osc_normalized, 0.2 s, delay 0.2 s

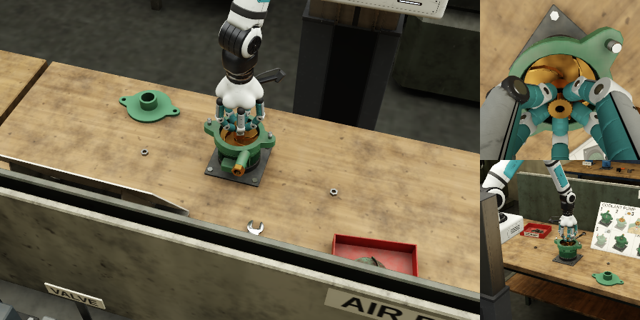R 478 -195 135, 0 0 -100, 96 -28 0, 20, tips 0 -19 146, 18 -6 146, 11 15 146, -10 14 147, -17 -5 147. Base. Camera 1366 54 1090, -62 -17 -76, -27 96 1

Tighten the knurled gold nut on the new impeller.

[0.000, 0.000, 0.000, -0.001, 0.003, -0.633, 0.93, 0.000, 0.000, 0.000, 0.000, 0.000, 0.000, 0.000, 0.000, 0.000, 0.000, 0.000, 0.000, 0.000, 0.000, 0.000, 0.000, 0.000, 0.000]
